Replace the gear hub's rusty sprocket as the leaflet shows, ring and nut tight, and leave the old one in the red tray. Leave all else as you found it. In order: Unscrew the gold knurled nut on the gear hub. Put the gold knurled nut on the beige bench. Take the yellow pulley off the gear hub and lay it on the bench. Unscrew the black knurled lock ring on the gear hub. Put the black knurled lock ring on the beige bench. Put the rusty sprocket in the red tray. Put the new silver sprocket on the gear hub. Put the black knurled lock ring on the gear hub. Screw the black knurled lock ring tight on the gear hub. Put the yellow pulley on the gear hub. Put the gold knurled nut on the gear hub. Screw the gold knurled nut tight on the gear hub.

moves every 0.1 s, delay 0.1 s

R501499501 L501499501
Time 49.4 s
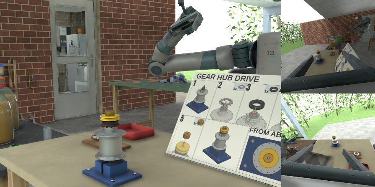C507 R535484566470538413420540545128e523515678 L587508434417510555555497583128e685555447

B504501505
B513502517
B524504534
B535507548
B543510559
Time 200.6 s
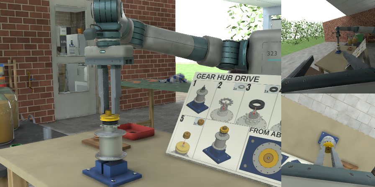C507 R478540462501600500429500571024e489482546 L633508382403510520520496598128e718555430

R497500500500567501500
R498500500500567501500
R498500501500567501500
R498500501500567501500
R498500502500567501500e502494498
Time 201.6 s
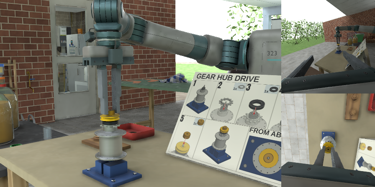C507 R478540461500600499584500555024e490479546 L633508381403510520520496598128e718555430

hold
hold
R501498501500497500500
R501498501500478500500
R501499501499457500500
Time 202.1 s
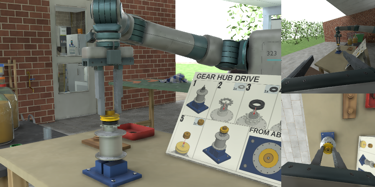C507 R477540462500600500583500557036e490479546 L633508382403510520520496598128e718555430

R500499501499442500500
R500499501499437500500
R500499502500436501500e501503496
R501499501500435501500
R501498501500435500500
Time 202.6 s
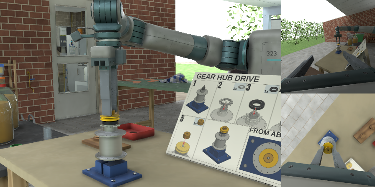C507 R477540462500600500505500600036e490480546 L633508382403510520520496598128e718556430

R501498501500435500500
R500499501500435500500
R500499501499435500500
R500498501499435500500
R500499501500435500500e501502497
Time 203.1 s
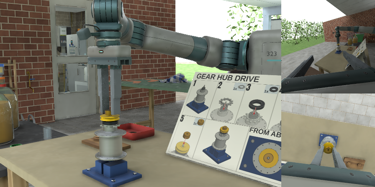C507 R477539462500600500419500559036e489483546 L633508382403510520520496598128e718556430

R500499501500435500500
R500499502500435500500
R500499502500435500500
R500499502500436500500
R500499501500436500500
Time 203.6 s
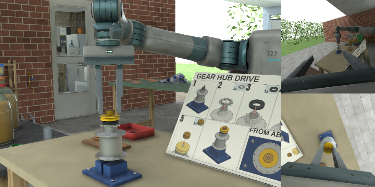C507 R477539462500600500403500474036e489483546 L633508382403510520520496598128e718555430

R501499501500435500500
R501500501500435500500
R501500501500435500500e501503496
R500500501500435500500
R500499501500435500500
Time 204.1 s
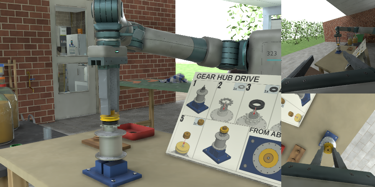C507 R477540462500600500478500402036e489485546 L633508382403510520520496598128e718555430

R500499501500435500500
R500499501500435500500
R500499501500435500500
R500499501500439500500e502499497
R500499501500457500500
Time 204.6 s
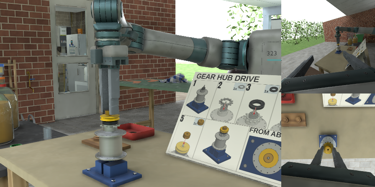C507 R477540461500600500569500427036e489486545 L633508382403510520520496598128e718555430

R500499501
hold
hold
hold
R500499501500500500464
hold
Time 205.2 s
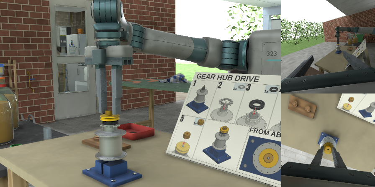C507 R477540461500600500581500442036e489486545 L633508382403510520520496598128e718556430

hold
hold
R501499502499504500500
R501499502500522500500
R500499502500542500500
R500499502500557500500
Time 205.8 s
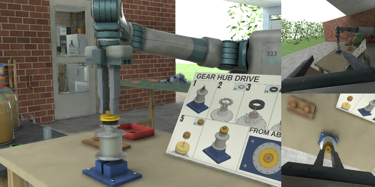C507 R477540461500600500576500436025e489486545 L633508382403510520520496598128e718556430

R500499502500563500500
R500499502500564500500
R501499502500565500500
R501499502500565500500
R501499502500565500500
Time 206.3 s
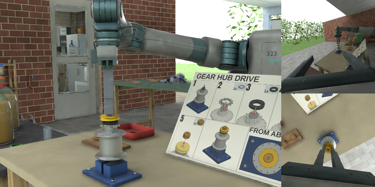C507 R477540462500600500485500401025e489485546 L633508382403510520520496598128e718556430

R501499502500564500500e502495498
R501499502500564500500
R501499502500565500500
R501499502500565500500
R502499502500565500500
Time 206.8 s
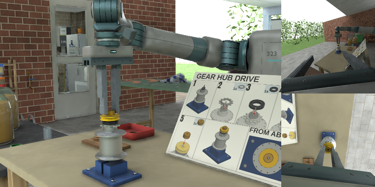C507 R477540462500600500410500457025e489483546 L633508382403510520520496598128e718556430

R502499502500565500500
R502499501500565500500
R502500501500564500500
R501500501500564500500e502496497
R501500501500564500500
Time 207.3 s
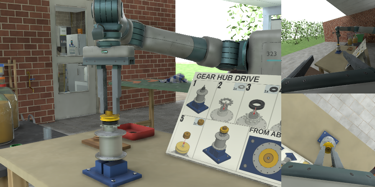C507 R477540462500600500410500543025e489483546 L633508382403510520520496598128e718556430

R501500501500565500500
R501500501500565500500
R501500500500565500500
R501500500500565500500
R501500500500565500500e503495496
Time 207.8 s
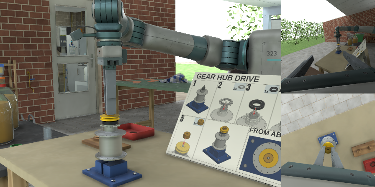C507 R478540462500600500486500599025e490481546 L633508382403510520520496598128e718555430

R501500501500565500500
R501500501500564500500
R501500501500561500500
R501500501500544500500
R501500501500524500514
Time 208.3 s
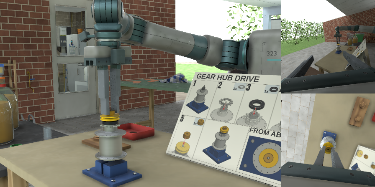C507 R478540462500600500579500561025e490478546 L633508382403510520520496598128e718555430

R501500501500509500512
hold
hold
R500499501500496500500
R500499502500478500500
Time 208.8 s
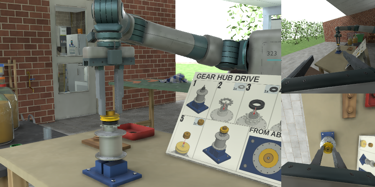C507 R478540461500600500587500550037e490478546 L633508382403510520520496598128e718555430

R500499502500457500500
R500498502499442500500
R500498501499437500500
R500499502500436500500
R501500502500435500500e501503496
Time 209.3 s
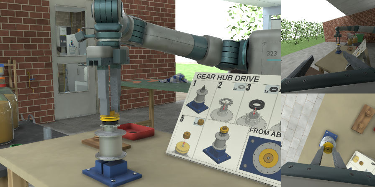C507 R478540462500600500533500594037e490481546 L633508382403510520520496598128e718555430

R501500502500435500500
R501499501500435500500
R500499501500435500500
R500499501500435500500
R500499501499435500500
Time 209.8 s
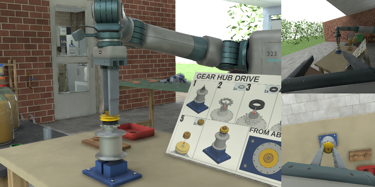C507 R478540462500600500440500580037e490482546 L633508382403510520520496598128e718556430

R500500501499435500500
R500500502500435500500
R500500502500435500500e501501496
R500499501500435500500
R500498501500435500500
